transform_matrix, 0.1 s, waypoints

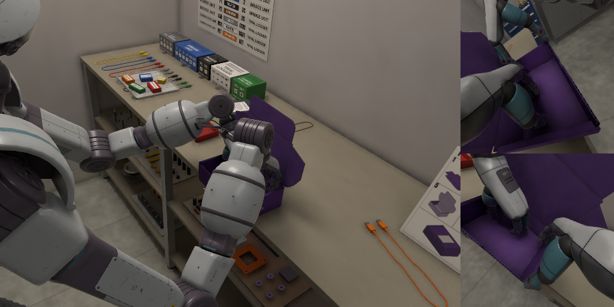R 689 -103 933, -22 -3 -98, 96 16 -22, 103, tips 22 -3 153, 30 118 155, 5 123 154. L 730 38 873, 1 0 -100, -9 100 0, 55, tips 22 -18 153, 30 -94 154, 6 -93 154. Base. Camera 68 -759 1697, 51 65 -57, 81 -58 6
right matrix: -0.164 0.962 -0.217 0.689 0.986 0.161 -0.030 -0.103 0.006 -0.219 -0.976 0.933; gripper: 0.103; thumb: 0.022 -0.003 0.153; index: 0.030 0.118 0.155; middle: 0.005 0.123 0.154
left matrix: -0.996 -0.090 0.010 0.730 -0.090 0.996 0.000 0.038 -0.010 -0.001 -1.000 0.873; gripper: 0.055; thumb: 0.022 -0.018 0.153; index: 0.030 -0.094 0.154; middle: 0.006 -0.093 0.154
base: 0.000 0.000 0.000

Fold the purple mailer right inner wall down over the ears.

right matrix: -0.158 0.969 -0.188 0.692 0.987 0.155 -0.030 -0.104 0.000 -0.191 -0.982 0.914; index: 0.029 0.118 0.155; middle: 0.004 0.121 0.154
left matrix: -0.997 -0.078 0.003 0.728 -0.078 0.997 0.012 0.043 -0.004 0.012 -1.000 0.851; gripper: 0.054; thumb: 0.021 -0.018 0.154; index: 0.031 -0.091 0.155; middle: 0.006 -0.092 0.154
